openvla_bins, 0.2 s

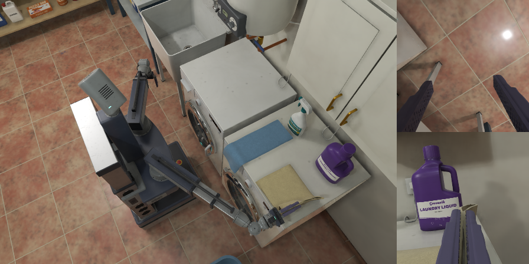R 483 356 1390, 88 -48 0, 47 85 -24, 6. L -355 -351 2143, 5 48 88, -100 0 6, 80. Camera 2367, -5 -48 -88

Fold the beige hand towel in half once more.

126 125 129 123 133 129 17 128 128 128 128 128 128 255
